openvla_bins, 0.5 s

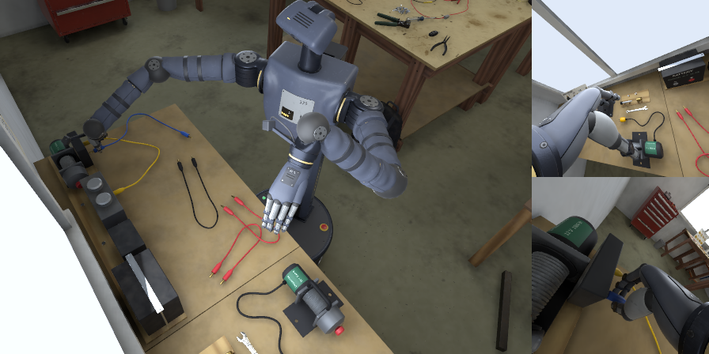R -686 -122 1557, -4 60 80, -51 -70 51, 11, tips 15 31 124, 24 56 125, 6 58 125, -10 43 56, -22 42 51. L 31 76 940, -5 61 79, 49 -68 55, 96, tips 15 12 123, 21 -106 124, 4 -106 125, -13 -107 122, -28 -104 102. Base. Camera 1248, 5 -61 -79

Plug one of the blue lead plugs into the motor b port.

125 130 126 128 128 128 0 128 128 128 128 128 128 128 128 128 128 128 128 128 128 128 128 128 128 128 128 128 255 128 128 128 128 128 128 128 128 128 128 128 128 128 128 128 128 128 128
